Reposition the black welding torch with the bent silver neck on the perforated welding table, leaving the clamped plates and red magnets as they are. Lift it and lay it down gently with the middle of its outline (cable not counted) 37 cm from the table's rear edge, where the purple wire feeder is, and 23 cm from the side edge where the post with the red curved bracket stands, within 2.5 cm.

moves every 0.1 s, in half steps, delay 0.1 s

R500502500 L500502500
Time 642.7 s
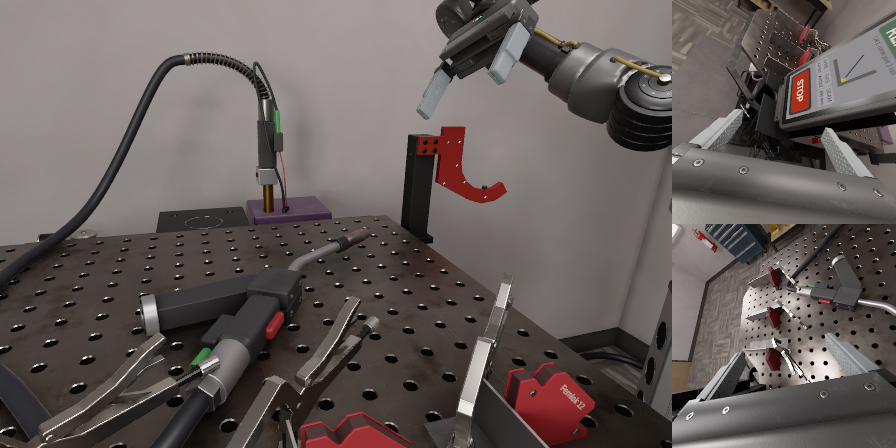C519 R537506384455566440454540579110e566469486 L638525309419559499475467591110e739494271

R489510495504500500500
R472524485510498498500
R447542476518498495500
R426556470523498493500
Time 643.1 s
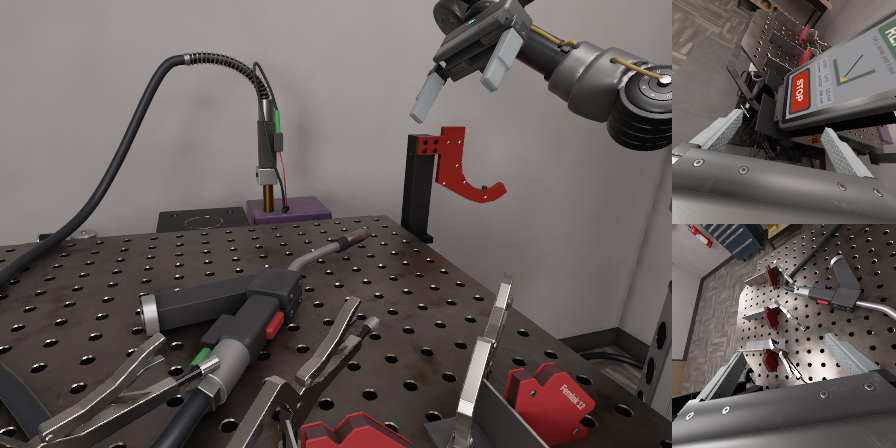C519 R534508382456570443453537581110e564468483 L638524310419558499475467591110e739494271

R411562474525498494500
R405564481525498494497
R406562490523498493500
R407560497522498495500
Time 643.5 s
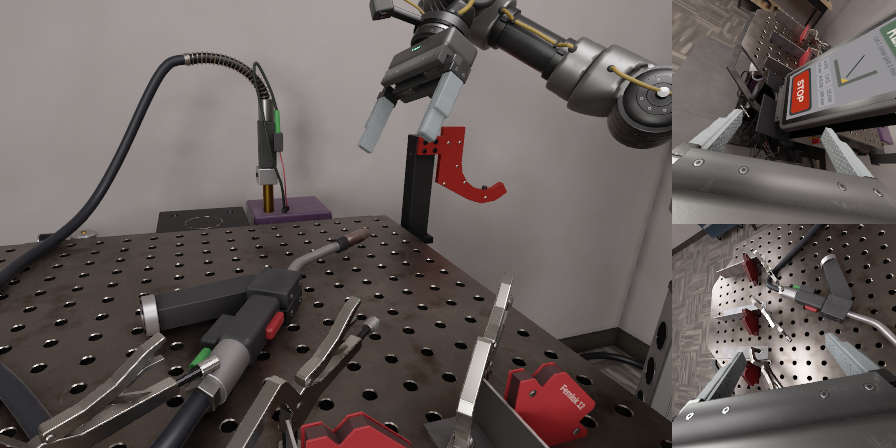C519 R516520377461581456454525585110e554466470 L638525309419559499475467591110e739494271

R404560502520498496494
R403562504520498496486
R405562510520498496500
R405564516517498497491
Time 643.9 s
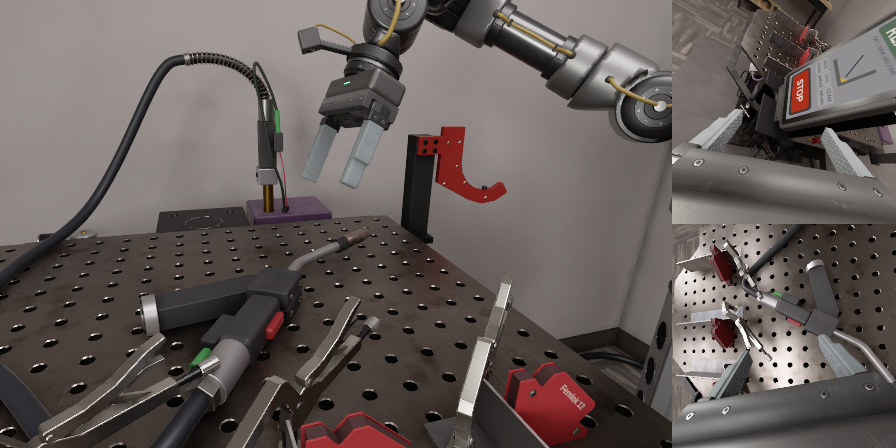C519 R497532377465588467453514587093e547467457 L638525309419559499475467591110e739494271

R408564519515498496500
R410566523515498496494
R414568524514498498500
R417570523513500500500
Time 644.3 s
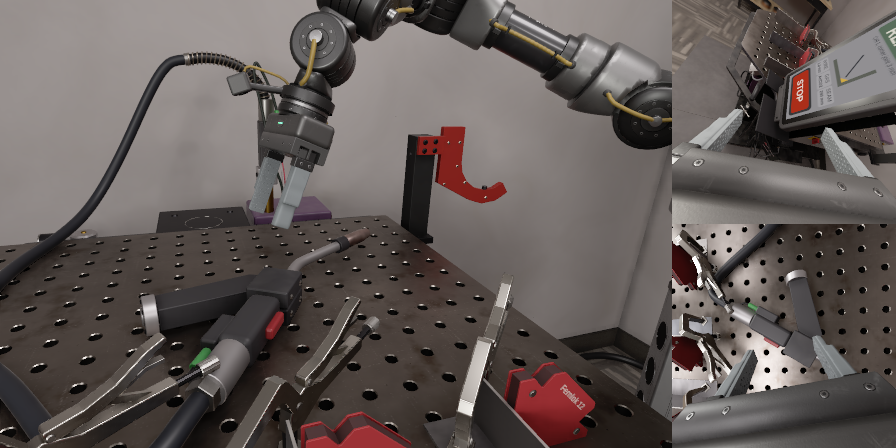C519 R476547382469593478452505588078e540470440 L638525309419559499475467591110e739494271

R431564521509500500500
R449554516507500499500
R471534511
R489514506
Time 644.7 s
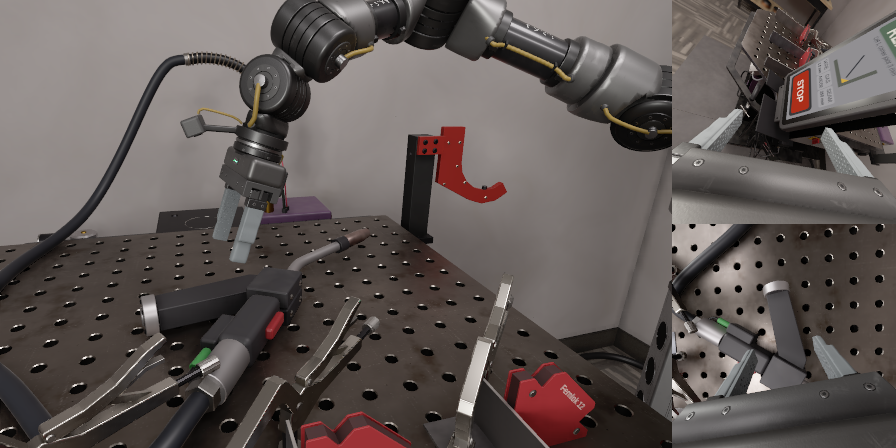C519 R465558385471594484452500588078e536474432 L638525309419559499475467591110e739494271

hold
hold
hold
hold
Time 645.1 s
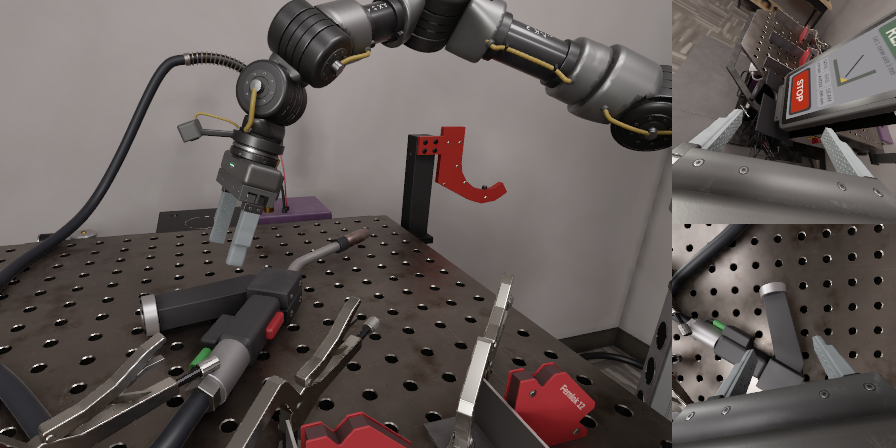C519 R465558385470594483452500588078e536476431 L638524309419559499475467591110e739494271

hold
R500504500
hold
hold
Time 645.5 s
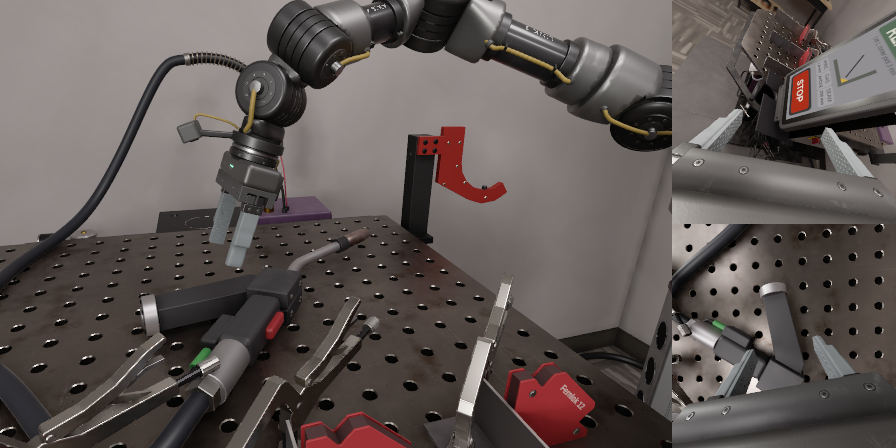C519 R464559385470594483452500588078e536476431 L638525309419559499475467591110e739494271

R499506497
R494522495
R488542492
R483562490
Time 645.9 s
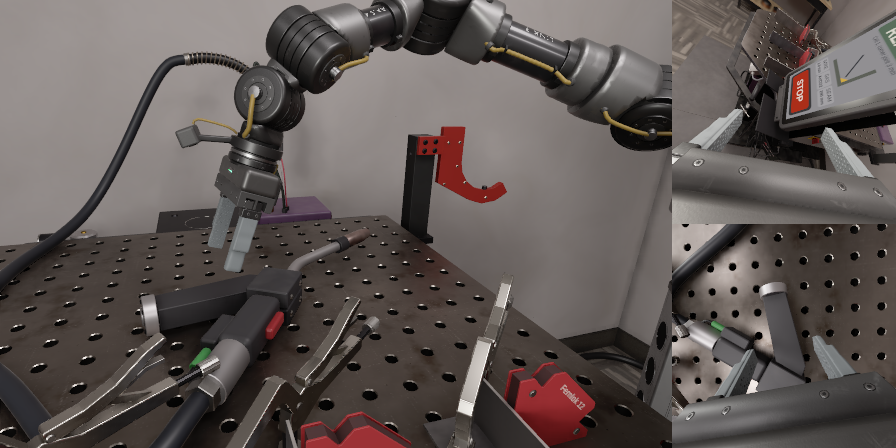C519 R464561385470594483452500588078e535477430 L638525309419559499475467591110e739494271

R479572488
R481566489
R484552491
R488538492499498502500
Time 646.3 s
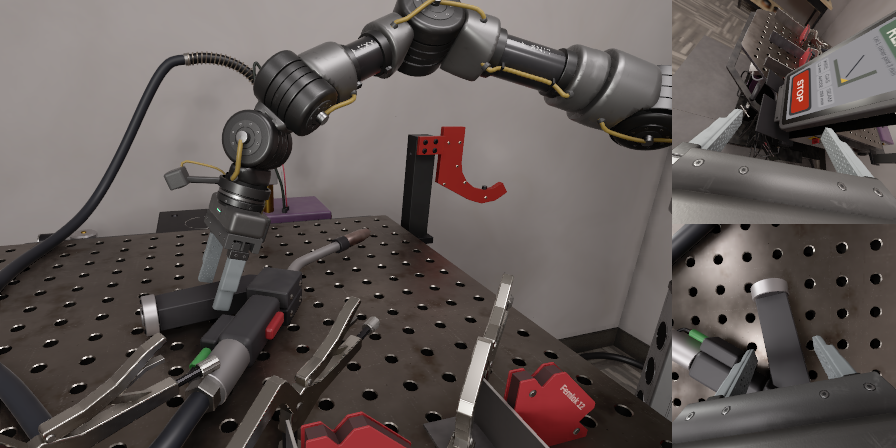C519 R460574382471594484452500588078e532484424 L638525309419559499475467591110e739494271

R491530496
R495518498
R498508499
hold
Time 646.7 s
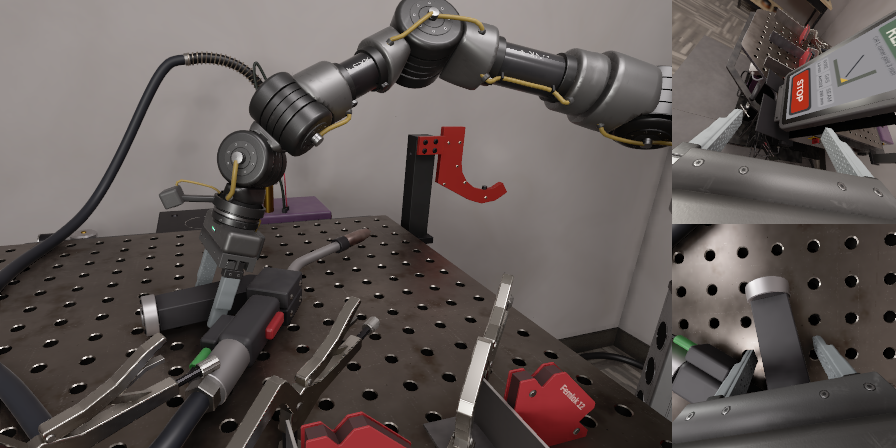C519 R458579381470594483451500587078e531489421 L638525309419559499475467591110e739494271

R502502501500500500460
R502502501500500500460
R500502500500500500460
hold
R500502500500500500460
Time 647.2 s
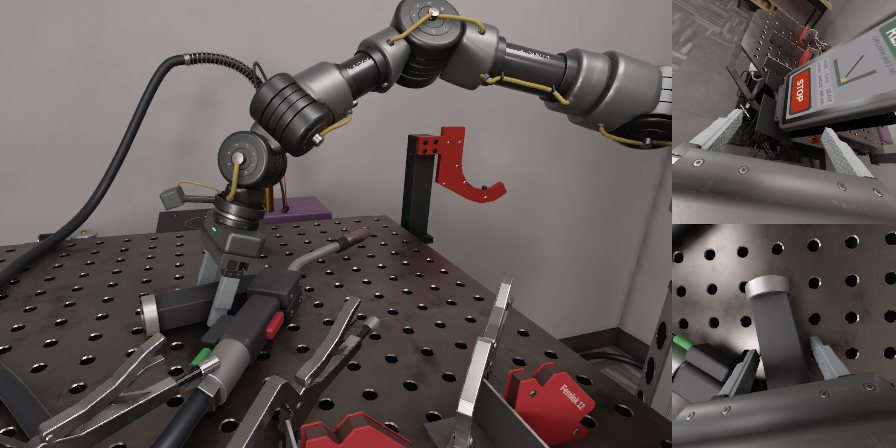C519 R458579381470594483451500587064e531489421 L638525309419559499475467591110e739494271

R500502500500500500460
R500502500500500500490
R500502500500500500490
R500502500500500500490
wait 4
R502496501505500498500
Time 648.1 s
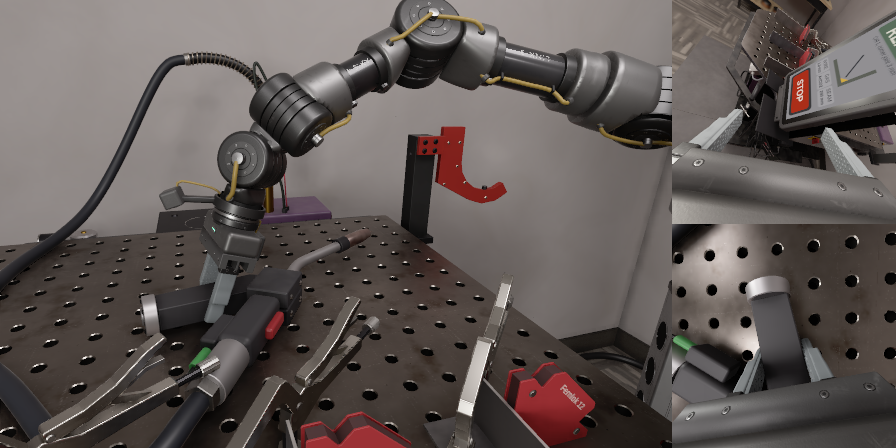C519 R458579381470594483451500587047e531489421 L638525309419559499475467591110e739494271

R504492502510500493500
R505486502510500492500
R507480503513500491500
R513474506514502493500
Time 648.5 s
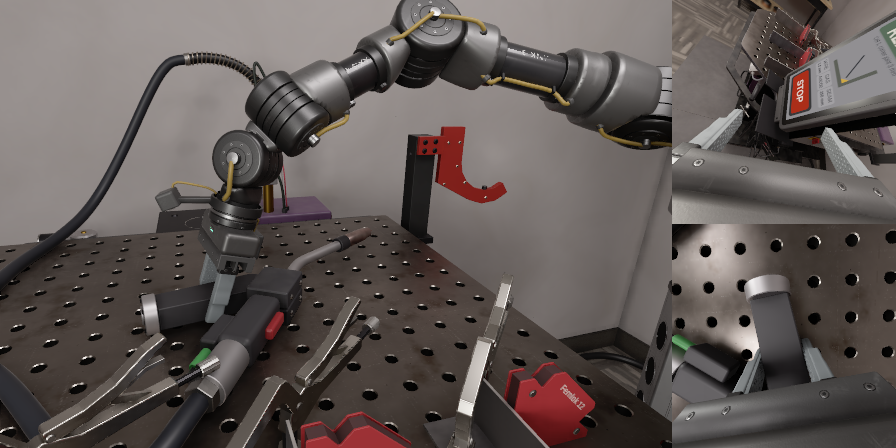C519 R458579382473595487451498587047e532488418 L637525309419559499475467591110e739494271

R519470507512502492500
R537466515508504493500
R555462523502506495500
R568456529494508495500
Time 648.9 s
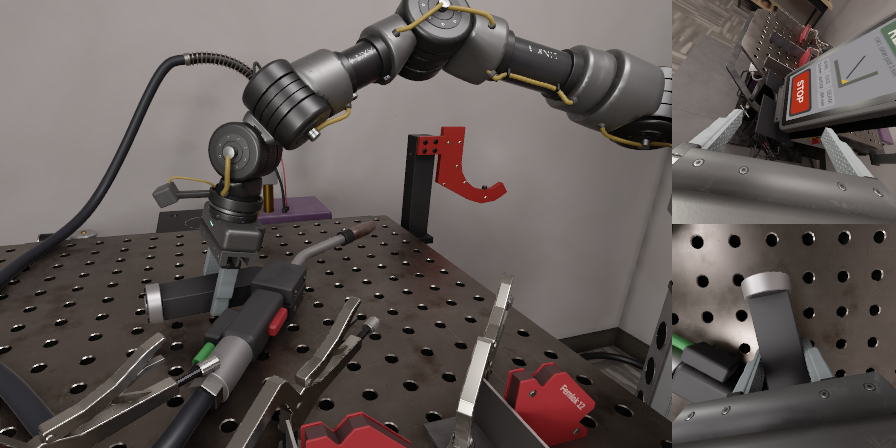C519 R461576383475597497453491588047e533485413 L637525309419559499475467591110e739494271

R573446529486506496500
R567430526486506496500
R552442515488502497500
R529470504
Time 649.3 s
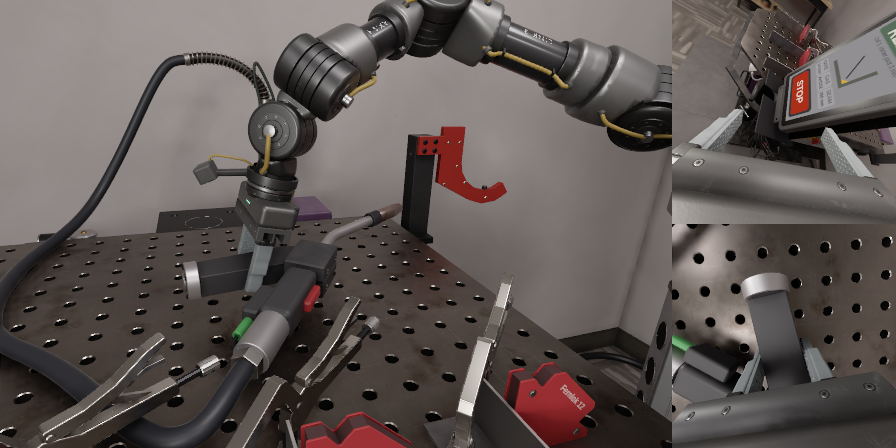C519 R472569390475597496457492590048e535476429 L637525310419559499475467591110e739494271

hold
R503488493
hold
hold
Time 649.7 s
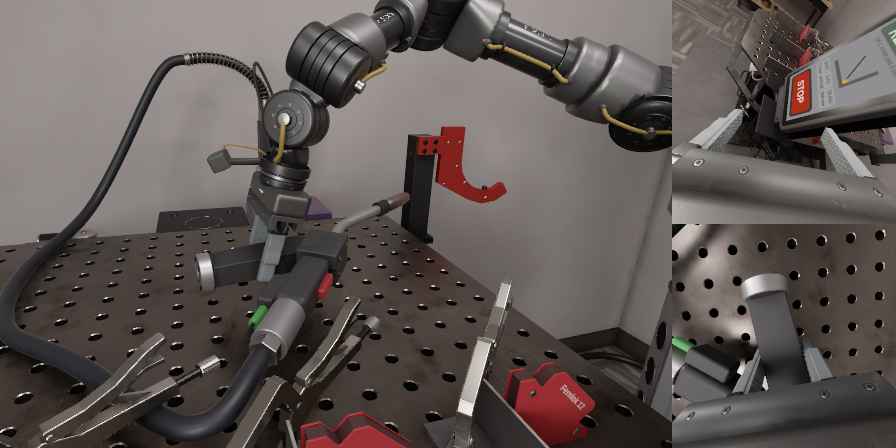C519 R475567390475597496457493590048e536475432 L637525309419559499475467591110e739494271

R521496503492504498500
R528512506489504499500
R530528507487506500500e494538557
R523534506487506499500e494542548
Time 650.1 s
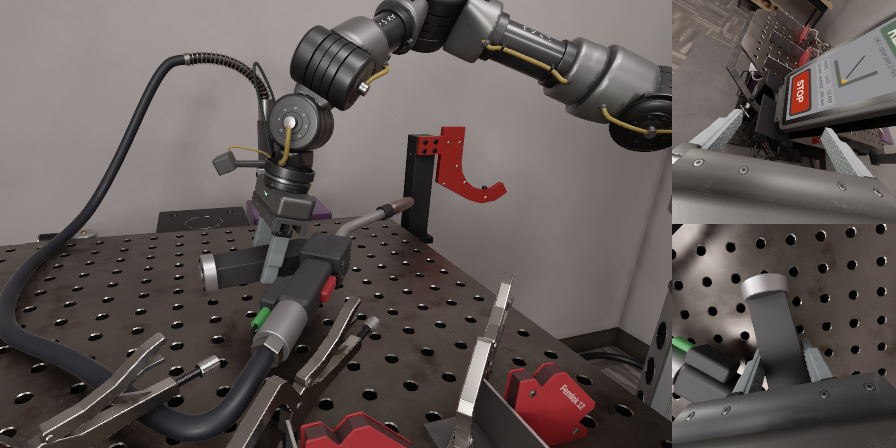C519 R477570391473596494459494591048e536478438 L637525309419559499475467591110e739494271

R515528505488506497500e495532531
R510514502e498516514
R509502500495504498500e498506504
R509500500e497506501
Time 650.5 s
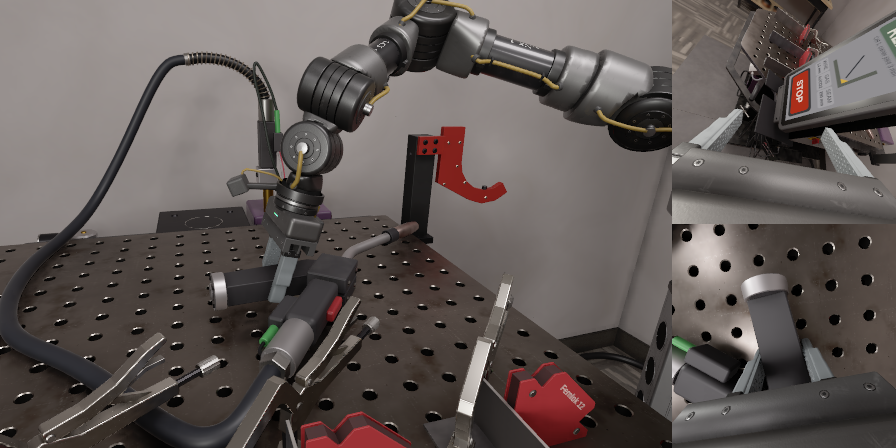C519 R478577392472595490460498592048e535483441 L637525309419559499475467591110e739494271

R508502502e497506501
R508504502e496508498
Re499504502
hold
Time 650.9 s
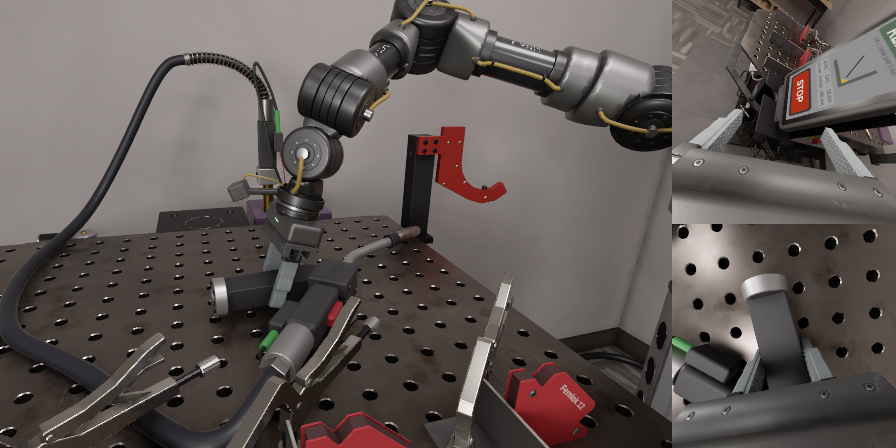C519 R479579392473596490461499592048e534484441 L637525309419559499475467591110e739494271

R505498502
hold
hold
R505508502500502500525
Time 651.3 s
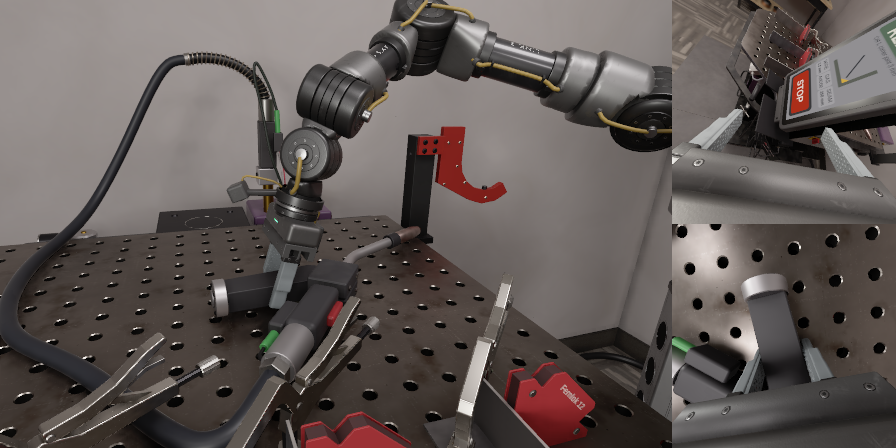C519 R479579392473596489461500592048e534484441 L637525309419559499475467591110e739494271

hold
hold
hold
hold
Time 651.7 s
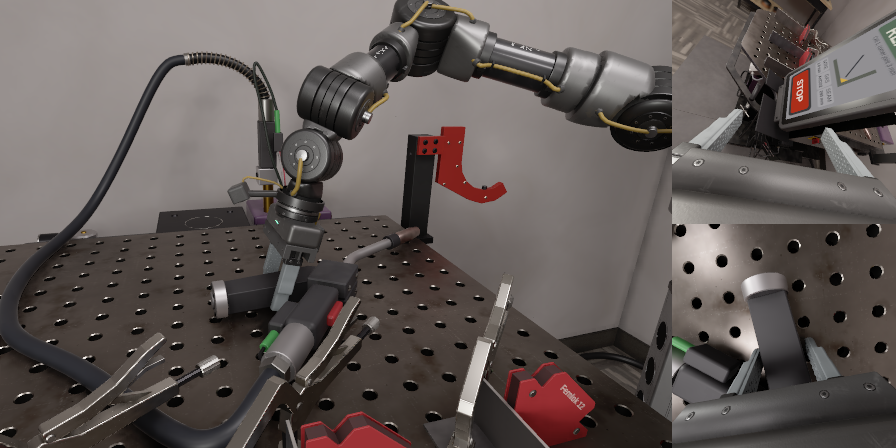C519 R479579392473596489461500592065e534485441 L638525309419559499475467591110e739494271

hold
R504492502
R509470504
R514440504
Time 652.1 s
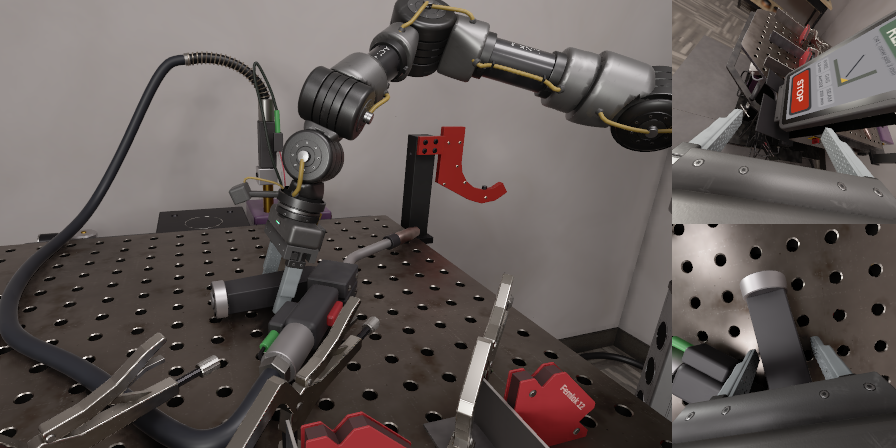C519 R480579392473596489462500592073e534485441 L638525309419559499475467591110e739494271

R515416505500500500503
R515402505500500500531
R511398505
R505410502501500498522
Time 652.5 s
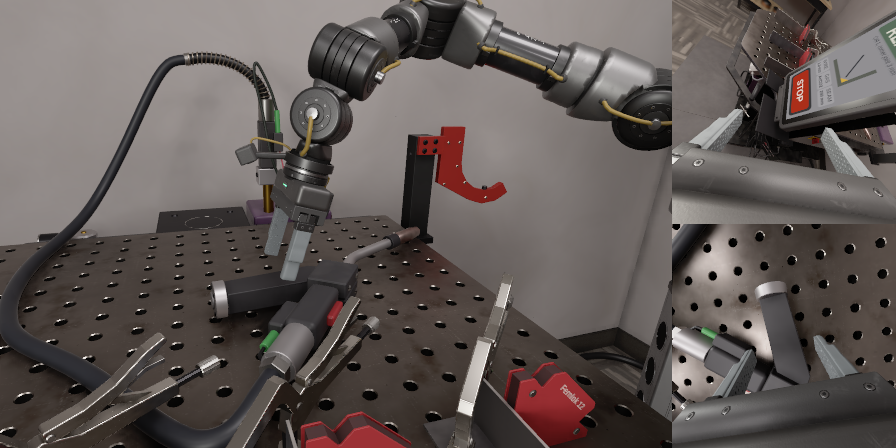C519 R483561393472595488462500592095e539474446 L638525309419559499475467591110e739494271

R502430501
R500458500
R498482499
hold
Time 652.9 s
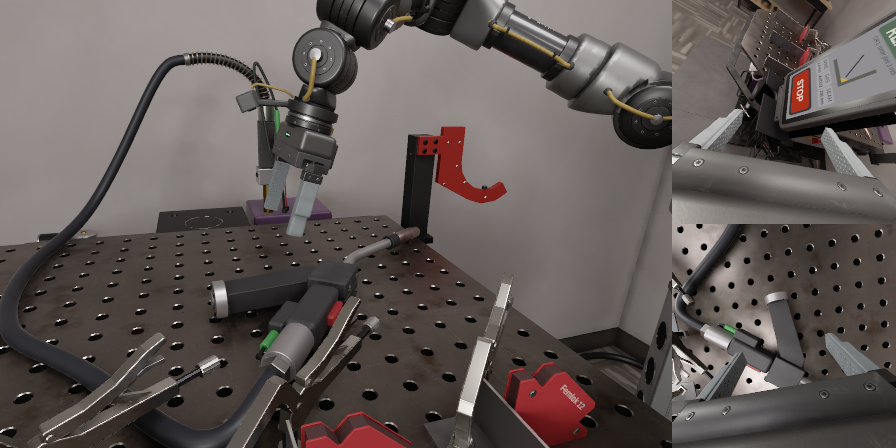C519 R483548393473596489462500592110e542468446 L638525309419559499475467591110e739494271

hold
hold
R502502501
hold
hold
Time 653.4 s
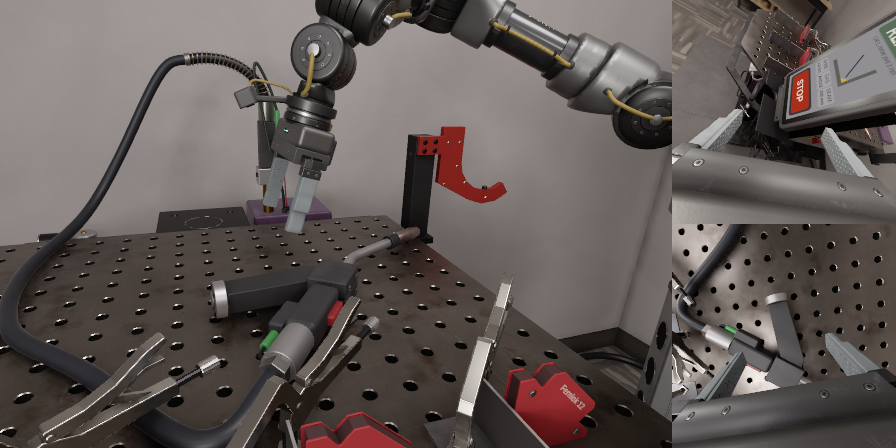C519 R483548393473596489462500592110e542468445 L638525309419559499475467591110e739494271

hold
hold
hold
hold
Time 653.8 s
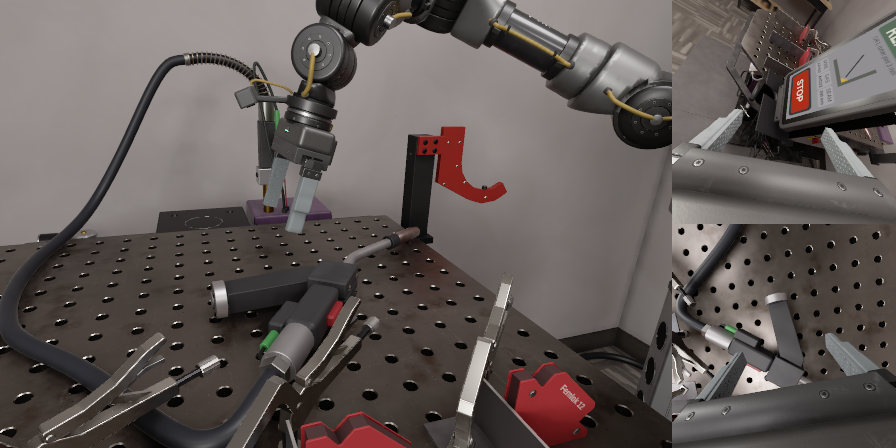C519 R483548393473596489462500592110e542468445 L638525309419559499475467591110e739494271

hold
hold
hold
hold
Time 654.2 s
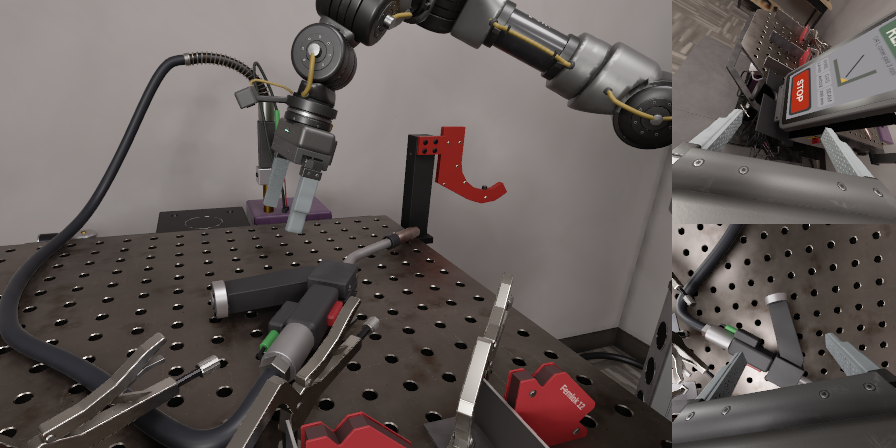C519 R483548393473596489462500592110e542468445 L638525309419559499475467591110e739494271

done
